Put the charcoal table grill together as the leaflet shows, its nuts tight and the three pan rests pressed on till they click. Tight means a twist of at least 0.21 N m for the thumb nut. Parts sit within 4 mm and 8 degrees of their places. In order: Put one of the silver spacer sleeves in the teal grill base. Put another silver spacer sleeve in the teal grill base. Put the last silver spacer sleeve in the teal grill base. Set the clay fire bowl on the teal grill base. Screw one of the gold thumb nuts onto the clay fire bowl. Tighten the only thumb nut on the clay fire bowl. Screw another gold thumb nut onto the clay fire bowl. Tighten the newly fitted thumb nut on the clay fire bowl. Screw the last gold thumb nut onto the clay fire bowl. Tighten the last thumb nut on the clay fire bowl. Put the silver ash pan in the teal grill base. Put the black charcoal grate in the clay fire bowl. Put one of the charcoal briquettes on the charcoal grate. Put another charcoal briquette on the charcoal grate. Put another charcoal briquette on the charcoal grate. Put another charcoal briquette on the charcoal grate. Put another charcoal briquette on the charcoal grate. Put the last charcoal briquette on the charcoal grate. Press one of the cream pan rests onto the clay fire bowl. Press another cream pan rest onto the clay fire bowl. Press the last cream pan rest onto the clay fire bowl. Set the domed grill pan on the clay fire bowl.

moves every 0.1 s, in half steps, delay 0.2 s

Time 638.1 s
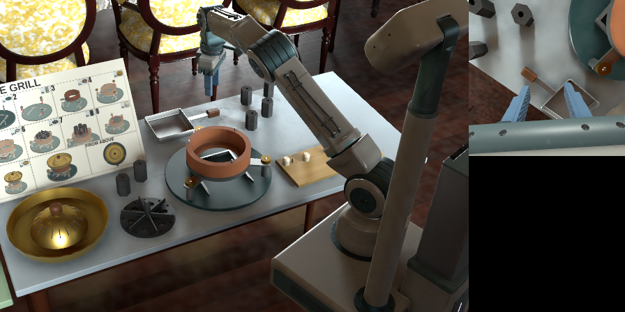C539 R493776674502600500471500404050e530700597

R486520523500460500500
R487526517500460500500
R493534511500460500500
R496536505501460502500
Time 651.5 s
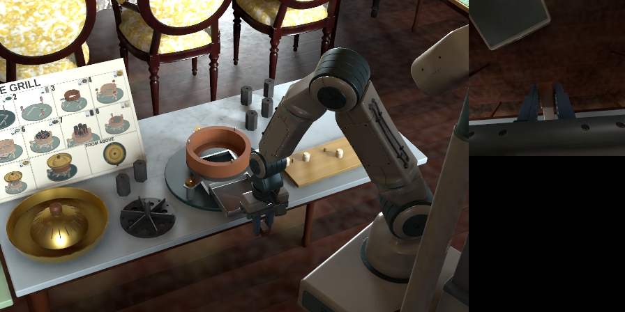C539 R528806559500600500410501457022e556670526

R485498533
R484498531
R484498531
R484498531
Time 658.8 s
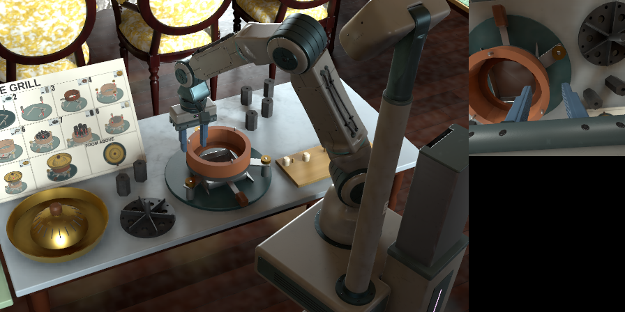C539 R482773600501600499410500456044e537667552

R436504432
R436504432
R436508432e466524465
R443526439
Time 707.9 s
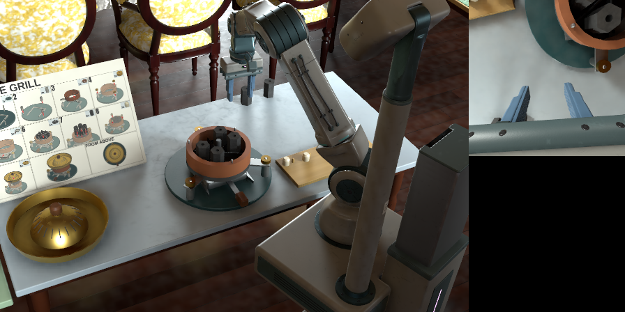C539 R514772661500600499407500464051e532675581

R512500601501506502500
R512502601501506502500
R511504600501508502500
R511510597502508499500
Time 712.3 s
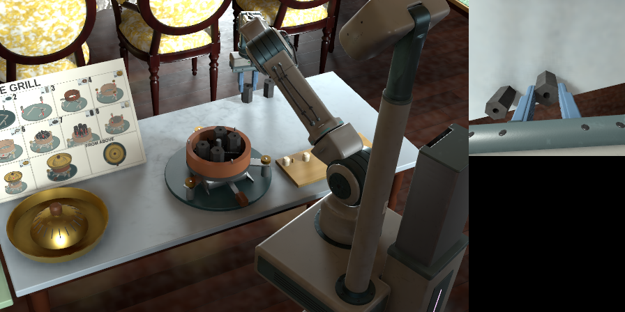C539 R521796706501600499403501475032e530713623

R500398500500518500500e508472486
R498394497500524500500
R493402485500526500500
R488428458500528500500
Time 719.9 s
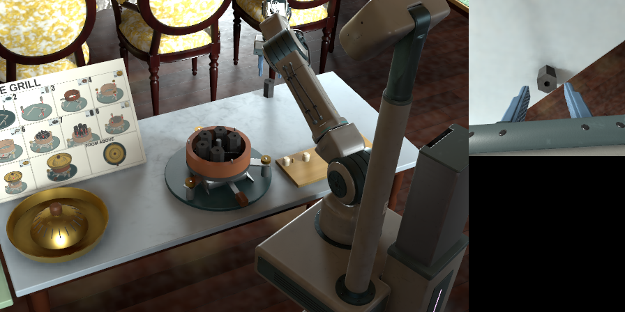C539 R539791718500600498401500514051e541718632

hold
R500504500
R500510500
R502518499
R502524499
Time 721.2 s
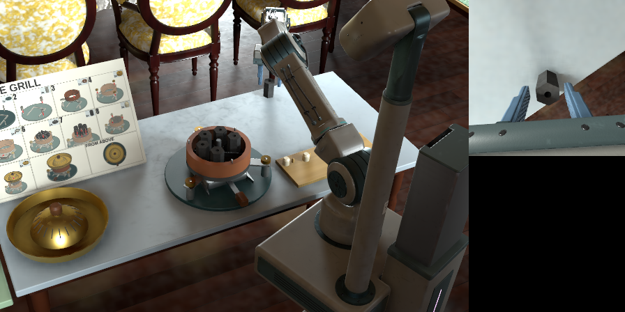C539 R539799718500600499401501515051e539720632

R500498500500500500495
hold
R500500500500500500495
hold
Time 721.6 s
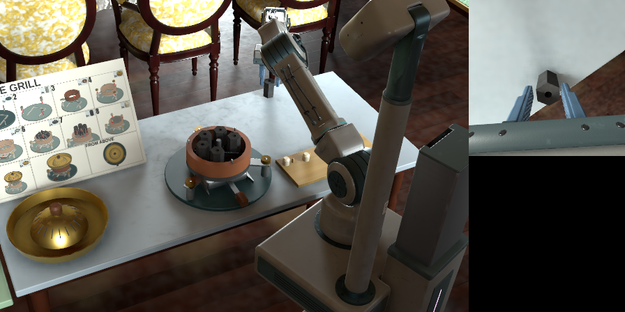C539 R539799718500600499401501515041e539720632

R500500500500500500495
hold
R500500500500500500495
hold
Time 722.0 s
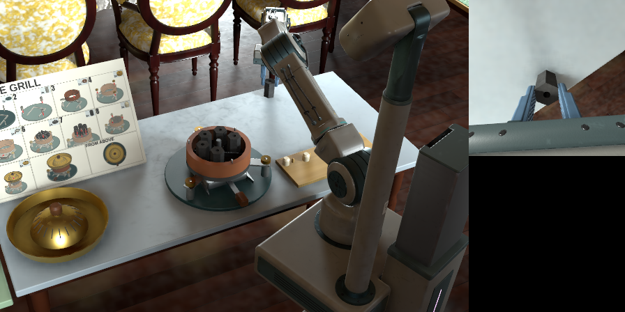C539 R539799718500600499401501516032e539720632

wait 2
R500490500
R500474500
R498450501
R498428501
R497408502500502500500
R497396499500506500500
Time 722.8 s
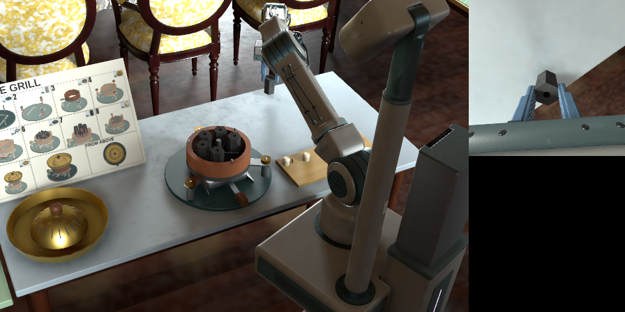C539 R539794718500600499401501516032e540718632

R495396496498510501500
R496404486498512501500
R489430457500512500500e476448458
R481458425500512500500
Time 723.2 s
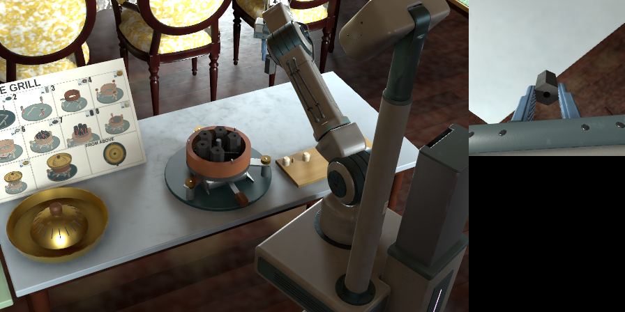C539 R538774718500600499402500519032e543712630

R471482402499512498500
R474492396499512498500
R473500394499512498500
R470500393500512500500
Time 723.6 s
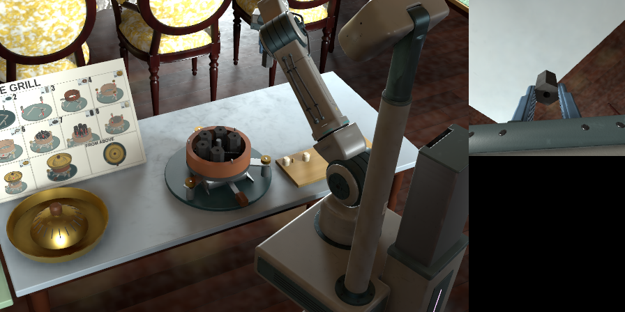C539 R535764705500600499404500528032e536698617

R470500396499512498500
R472500399497512499500e483454414
R472500399497512499500
R471500398498512501500
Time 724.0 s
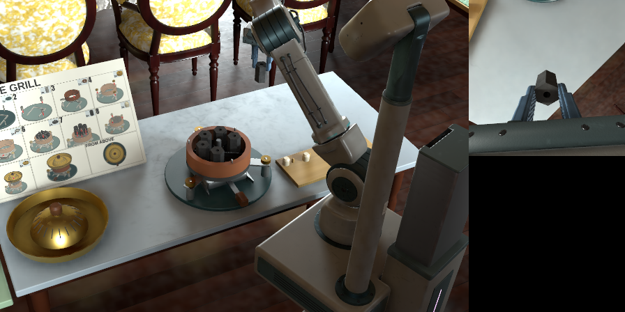C539 R529764685500600500406500535032e531684597

R473500397500512500500
R473498397500512500500
R474498398499512498500e517468418
R475498400499512498500
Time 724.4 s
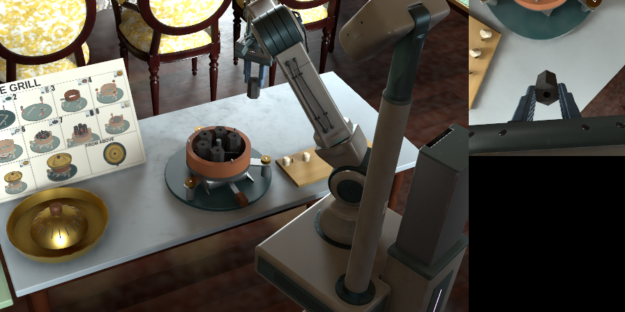C539 R523764662500600499410500545032e531675579

R472498399497512499500
R471496398498512501500
R471498398e542474431
R473500397500504500500
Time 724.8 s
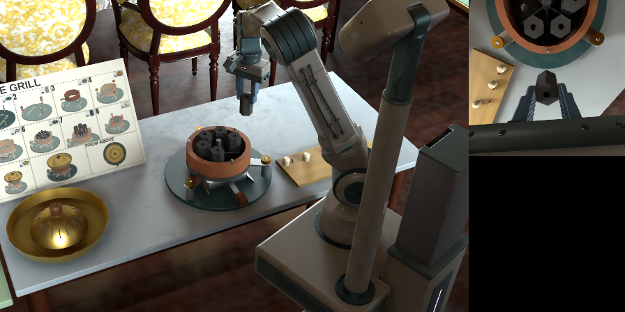C539 R517763640500600499415501552032e536668563

R473506401
R476516409
R485540439
R491558470
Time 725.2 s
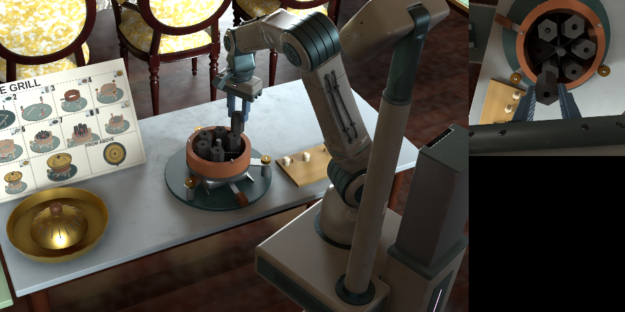C539 R511764619500600499417500556032e545663550

R496554493
R499536498
R502516499
hold
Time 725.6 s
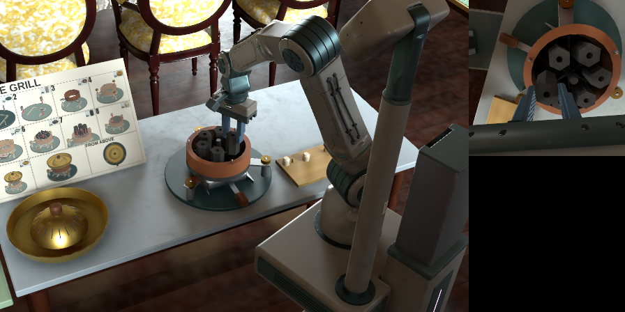C539 R509773611500600499417501556032e543665547

R500500500
hold
R500500500
R498506501
R498512501
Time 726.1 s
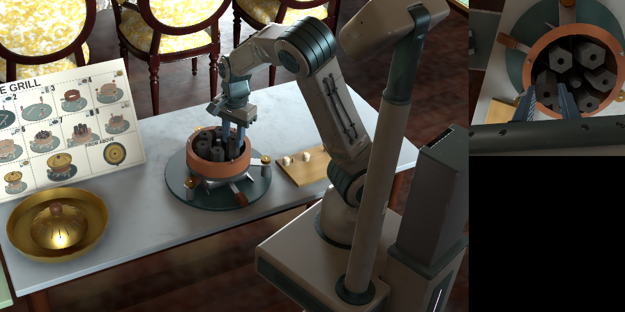C539 R509776610500600499417500556032e541665548

R500516500
R500518500
R500518500
R499516498
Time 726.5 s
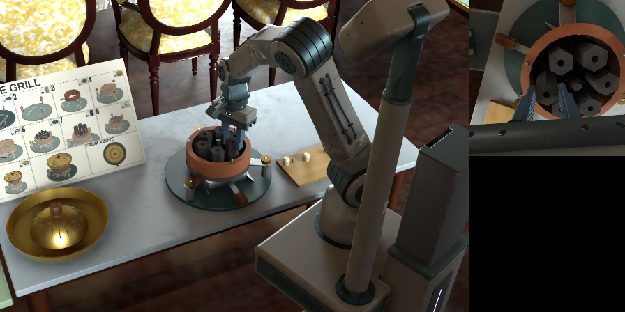C539 R509778611500600499417500556032e540666548

R500510500
R500506500
R500504500
hold
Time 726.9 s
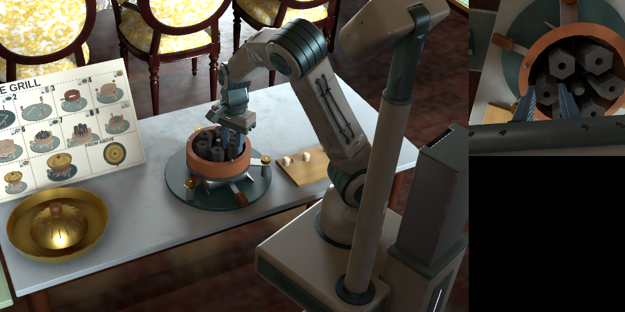C539 R508781610500600499417500556032e537667549

hold
hold
R503500501500500500514
R502500499500500500511
R500500500
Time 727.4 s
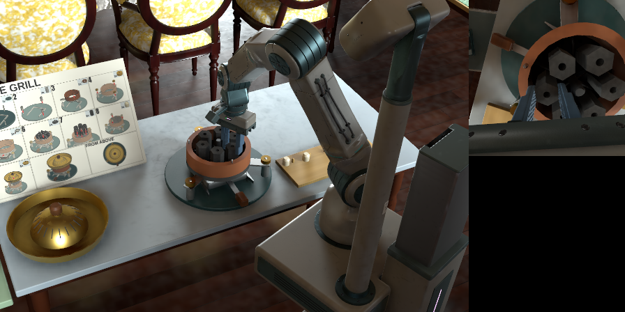C539 R508782610500600499417500556032e537667549

hold
hold
hold
R501488502
R501474502
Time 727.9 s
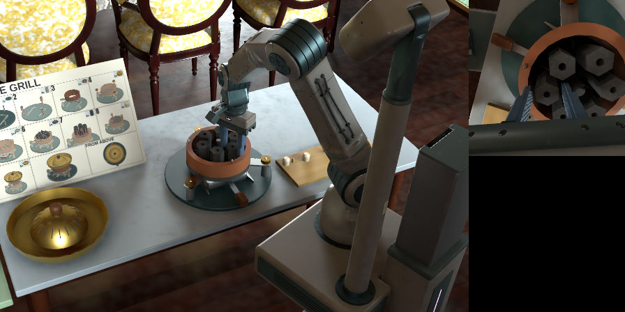C539 R508782610500600499417500556043e537667549

R505454504
R516444507e542482492
R545456519
R573478530499502498496
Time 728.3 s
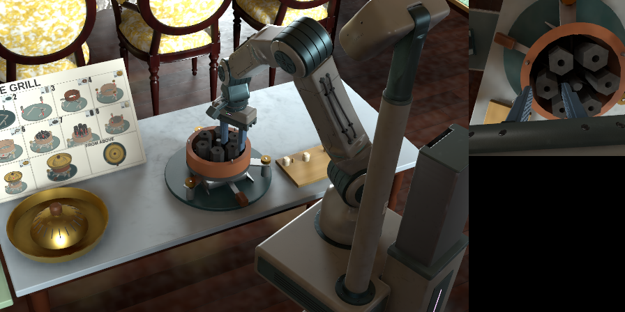C539 R509777611500600499417500556043e541665548

R590494538
R594502540500502500500
R593504538500502500500
R595504537500504500500
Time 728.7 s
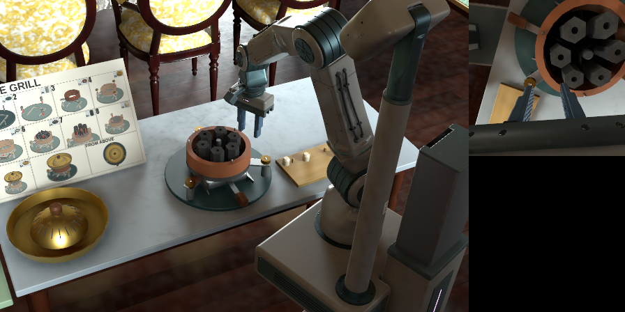C539 R522771616500600498417501556039e551661551

R594504540
R594508540501502497500
R591518539501502497500
R582534536
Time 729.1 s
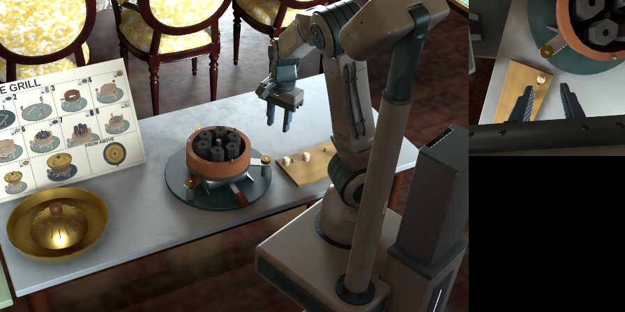C539 R542771624499600498419500558039e559659557

R562560527500504500500
R540582518
R523586509
R515574505502502499500
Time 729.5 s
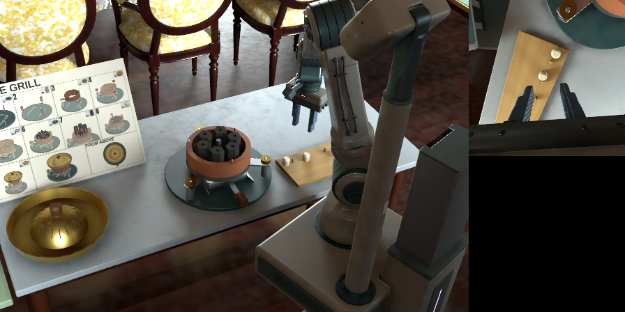C539 R558779631499600498419501559039e554662566

R508552502
R504534500
R503516501
hold
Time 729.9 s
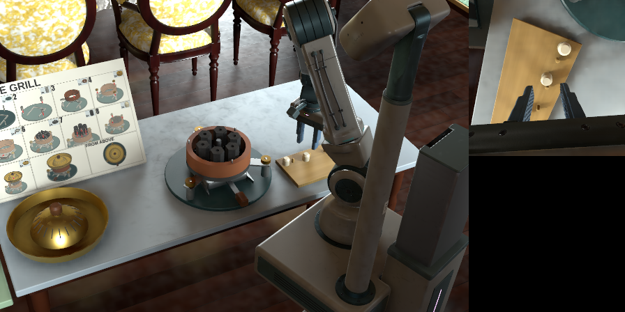C539 R562794633500600498420501560039e545668580

hold
hold
R499506498
R499512498
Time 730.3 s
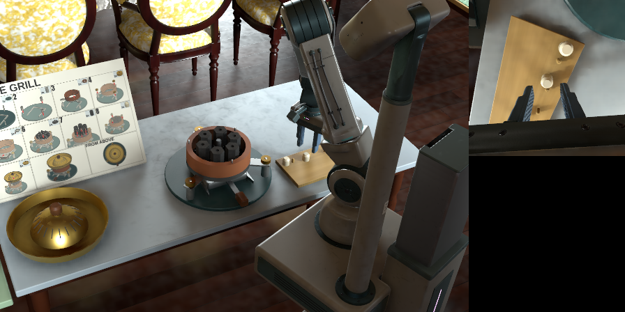C539 R562796633500600499420501560039e545668582

R498520501
R498526501
R499532498
R499530498e488516526
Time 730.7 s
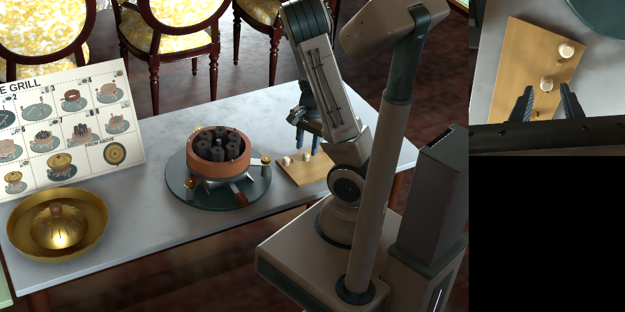C539 R562799633500600499420501560039e544669583

R500524500
R500516500
R502508499
R502502499
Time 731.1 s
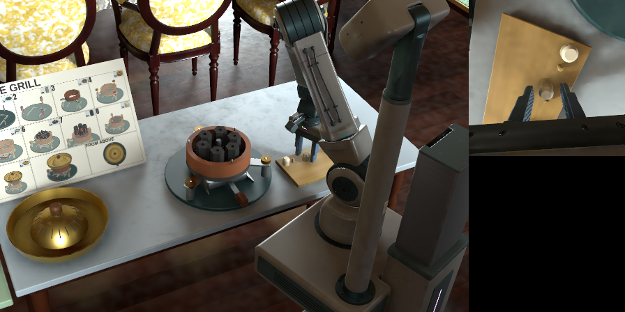C539 R562805633500600499420501560039e542672589

hold
R500500500500500500462
hold
hold
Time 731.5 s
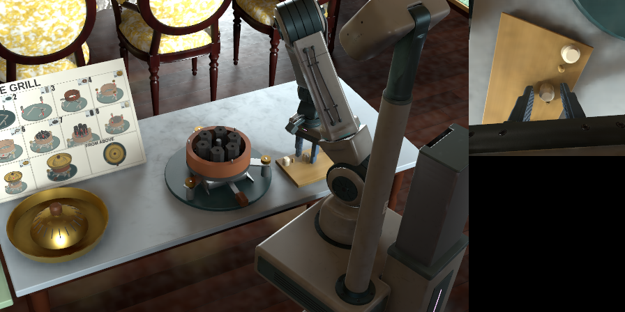C539 R562806632500600499420501560039e542673590

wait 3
R500490500
R500478500
R500456500
R500438500
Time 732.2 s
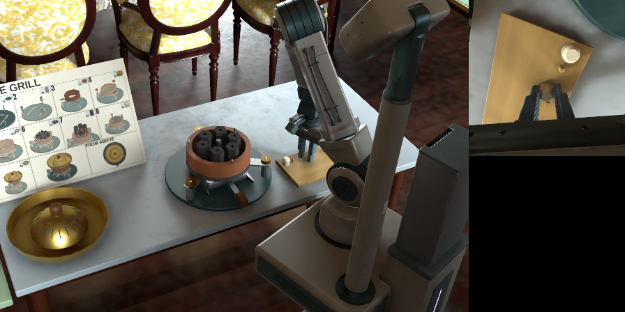C539 R562805632500600499420501560020e542673589

R500422500500498500500
R500414500
R497410499498498501500
R491410501e551472435
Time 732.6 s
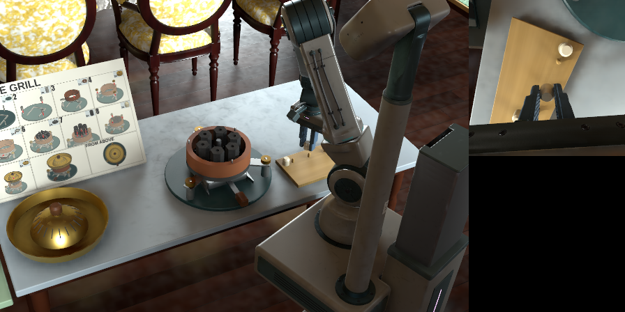C539 R562793632500600499420500560020e546667579

R469422500500498500500
R445440499
R422466500499498498500
R409488503
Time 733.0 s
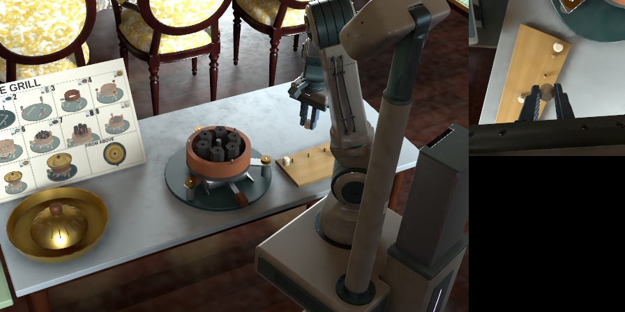C539 R561777633499600499420500559020e557661565

R405500503500496500500
R405500503
R408498504
R408500504499498503500
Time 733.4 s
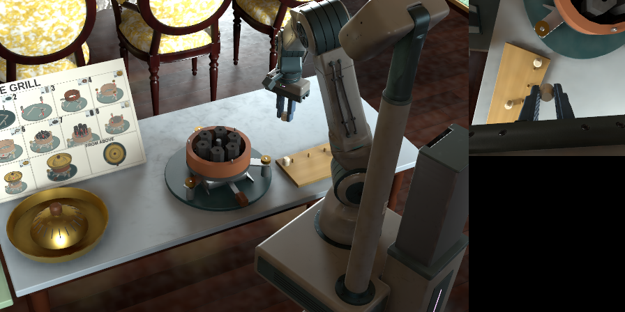C539 R544771633500600499419501558020e551662562

R408500501
R412504499500498500500
R429518500e447526498
R449532501
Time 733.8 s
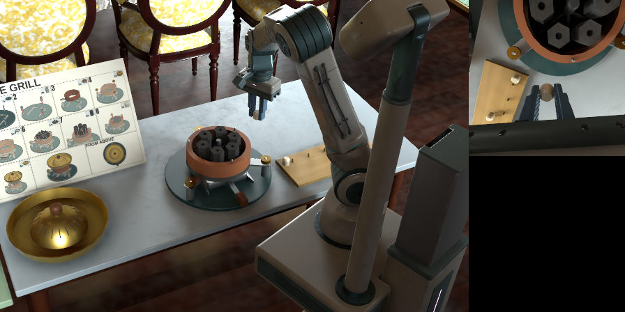C539 R523771633500600499418500557020e540666561

R475532502
R491524501
R500514500
hold
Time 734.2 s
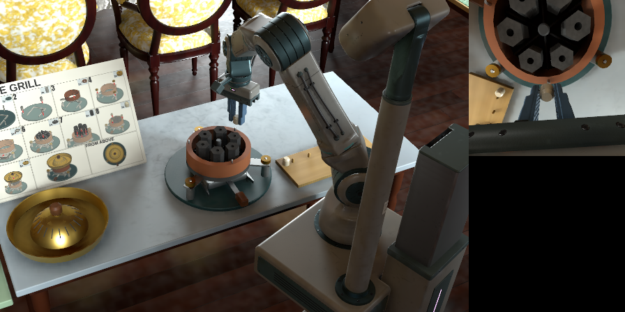C539 R511776634500600499417501556020e531671562

hold
hold
R497502499
R497504499
R496506500
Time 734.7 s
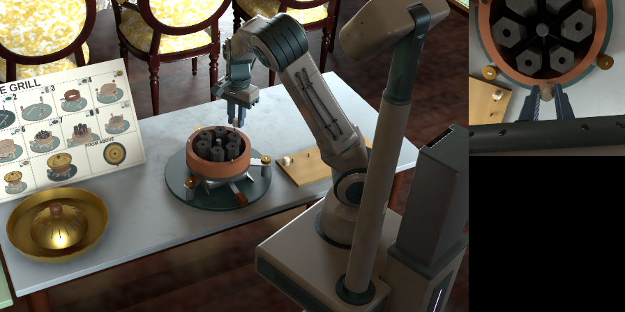C539 R511777634500600499417500556020e530672562

R497506499
hold
R500500500
hold
